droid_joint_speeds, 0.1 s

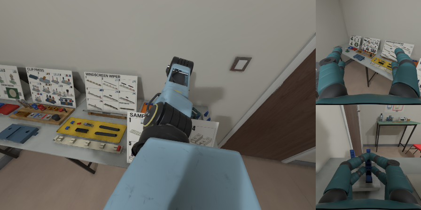R joints 34 101 -114 92 -95 86 82, -116 -585 92, -97 -2 -24, -2 100 0, 0, tips 19 -3 130, 19 6 131, -19 13 131, -19 -12 131. L joints 36 82 -9 134 -74 28 -95, 454 140 517, 62 -78 -7, -78 -62 -6, 112, tips 19 66 131, 19 -66 131, -19 -66 131, -19 66 131. Torso joints 755. Base. Head -80 44. Camera 66 -82 639, 13 -71 -70, -98 -18 0

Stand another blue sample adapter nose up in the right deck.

[-0.08, -0.40, -0.07, -0.34, 0.11, 0.12, 0.05, 1.00, 0.000, 0.000, 0.000, 0.000, 0.000, 0.000, 0.000, 0.000, 0.000, 0.000, 0.000, 0.000, 0.00, 0.00, 0.00, 0.00, 0.00, 0.00, 0.00, 0.00, 0.000, 0.000, 0.000, 0.000, 0.000, 0.000, 0.000, 0.000, 0.000, 0.000, 0.000, 0.000, 0.000, 0.000, 0.000, 0.00, 0.00, 0.00]
